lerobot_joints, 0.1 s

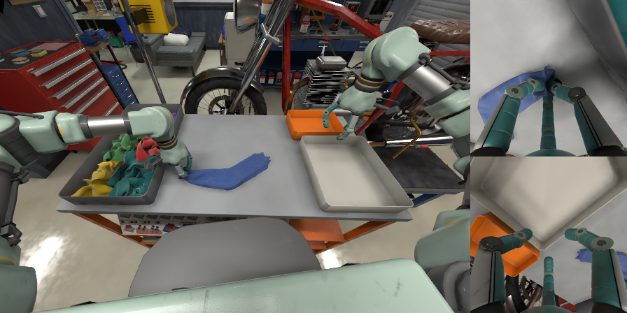R joints 86 62 -68 92 142 -139 -18, 489 -421 1059, 0 0 -100, -17 98 0, 60, tips 0 -38 146, 33 19 147, -33 19 146. L joints 92 36 -104 105 115 -86 -15, 480 149 914, -1 -8 -100, 33 94 -7, 3, tips 0 5 148, 10 -7 146, -9 -7 147. Torso joints 390. Base. Head -7 50. Camera 103 -10 1421, 64 -7 -77, -11 -99 0
{"right_j1.pos": 86.0, "right_j2.pos": 61.5, "right_j3.pos": -68.2, "right_j4.pos": 91.6, "right_j5.pos": 141.5, "right_j6.pos": -138.6, "right_j7.pos": -17.6, "right_grip.pos": 42, "right_thumb_x.pos": 0.0, "right_thumb_y.pos": -38.1, "right_thumb_z.pos": 146.3, "right_index_x.pos": 33.0, "right_index_y.pos": 19.3, "right_index_z.pos": 146.8, "right_middle_x.pos": -32.8, "right_middle_y.pos": 19.0, "right_middle_z.pos": 146.4, "left_j1.pos": 91.7, "left_j2.pos": 36.3, "left_j3.pos": -104.4, "left_j4.pos": 105.3, "left_j5.pos": 114.6, "left_j6.pos": -86.3, "left_j7.pos": -15.3, "left_grip.pos": 2, "left_thumb_x.pos": 0.0, "left_thumb_y.pos": 4.9, "left_thumb_z.pos": 147.5, "left_index_x.pos": 9.9, "left_index_y.pos": -7.2, "left_index_z.pos": 146.4, "left_middle_x.pos": -9.5, "left_middle_y.pos": -7.0, "left_middle_z.pos": 147.2, "t1.pos": 390.4, "forward.pos": 0.0, "left.pos": 0.0, "turn_left.pos": 0.0, "pan.pos": -6.6, "tilt.pos": 49.7}

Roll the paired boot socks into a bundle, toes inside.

{"right_j1.pos": 85.9, "right_j2.pos": 61.5, "right_j3.pos": -68.2, "right_j4.pos": 91.6, "right_j5.pos": 141.5, "right_j6.pos": -138.6, "right_j7.pos": -17.6, "right_grip.pos": 42, "right_thumb_x.pos": 0.0, "right_thumb_y.pos": -37.9, "right_thumb_z.pos": 146.3, "right_index_x.pos": 32.9, "right_index_y.pos": 19.3, "right_index_z.pos": 146.8, "right_middle_x.pos": -32.7, "right_middle_y.pos": 19.0, "right_middle_z.pos": 146.4, "left_j1.pos": 91.9, "left_j2.pos": 34.8, "left_j3.pos": -107.0, "left_j4.pos": 104.7, "left_j5.pos": 113.0, "left_j6.pos": -88.3, "left_j7.pos": -14.0, "left_grip.pos": 16, "left_thumb_x.pos": 0.0, "left_thumb_y.pos": -18.8, "left_thumb_z.pos": 131.8, "left_index_x.pos": -16.2, "left_index_y.pos": 9.0, "left_index_z.pos": 126.1, "left_middle_x.pos": 18.8, "left_middle_y.pos": 11.1, "left_middle_z.pos": 124.8, "t1.pos": 390.7, "forward.pos": 0.2, "left.pos": 0.0, "turn_left.pos": 0.0, "pan.pos": -6.6, "tilt.pos": 49.7}
